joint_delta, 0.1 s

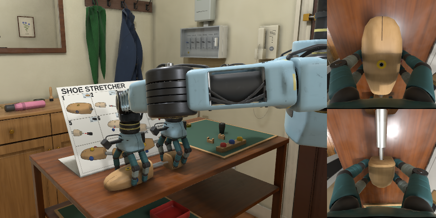R joints 77 25 -90 94 -101 86 -82, 443 -53 27, 0 0 -100, 88 -48 0, 47, tips 19 -31 131, 19 32 131, -19 30 131, -19 -29 131. L joints 85 21 -101 73 -90 78 23, 526 94 21, 0 1 -100, 87 -49 0, 72, tips 18 45 131, 19 -44 131, -19 -43 131, -19 43 131. Torso joints 722. Base. Camera 146 790 387, 36 -91 -21, -93 -37 0

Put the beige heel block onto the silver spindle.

R502458502453500499495485t500510498i500484497m500485496r500514497 L501501501502501501500485t500485499i501526497m501527496r501476497 B500500500
